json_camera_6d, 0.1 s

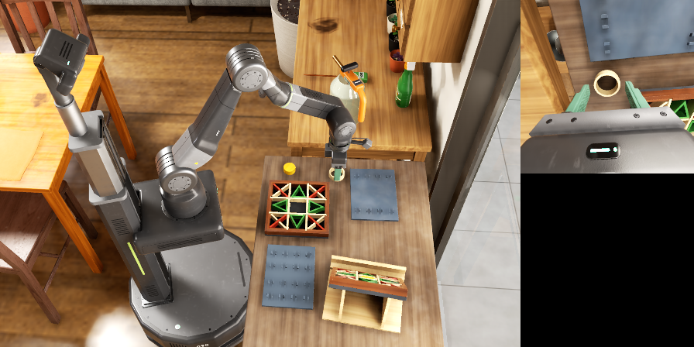R 261 -17 1860, 5 60 79, -8 80 -60, 66. Base. Camera 2343, -6 -60 -79
{"arm": {"position": [0.261, -0.017, 1.860], "rotation": [0.995, 0.036, -0.093, -0.085, 0.796, -0.600], "gripper": 0.066}, "base": [0.000, 0.000, 0.000]}

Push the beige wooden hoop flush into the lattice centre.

{"arm": {"position": [0.262, -0.010, 1.871], "rotation": [0.995, 0.036, -0.092, -0.084, 0.795, -0.600], "gripper": 0.026}, "base": [0.000, 0.000, 0.000]}
